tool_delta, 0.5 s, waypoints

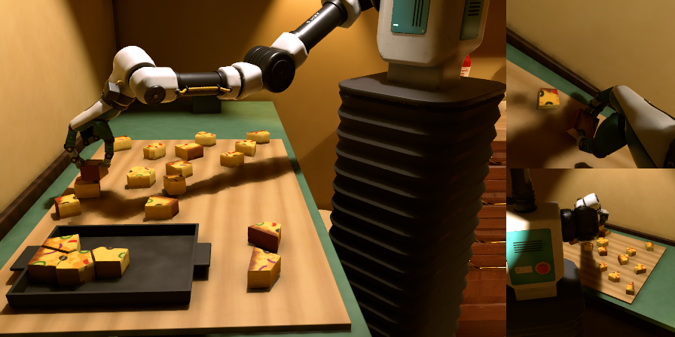R -340 343 936, 0 100 0, -100 0 3, 41, tips 16 17 124, 23 73 126, 6 74 125, -10 42 56, -22 42 51. Base. Camera 439, 0 36 93, 100 -1 0

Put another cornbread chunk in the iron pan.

R498499499500500500485t501508499i500496499m500496498r500500501l500500500 B520524500
